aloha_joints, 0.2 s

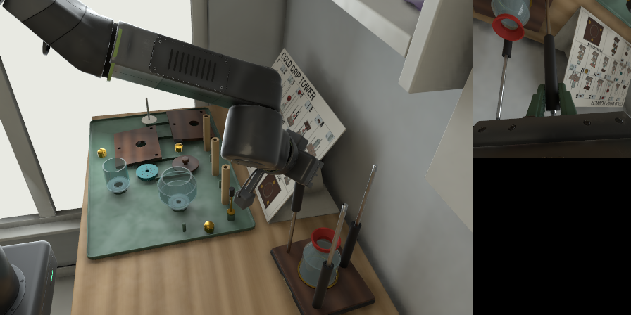R joints 4 32 79 46 39 -68, 676 18 261, 59 42 -69, -58 81 -1, 20. Torso joints 511. Base. Camera 416 -498 734, 19 76 -62, 97 -22 3
[0.063, 0.554, 1.379, 0.800, 0.688, -1.190, 0.18, 0.511, 0.000, 0.000, 0.000]

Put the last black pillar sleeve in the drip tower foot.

[0.075, 0.626, 1.416, 0.906, 0.626, -1.332, 0.00, 0.511, 0.000, 0.000, 0.000]
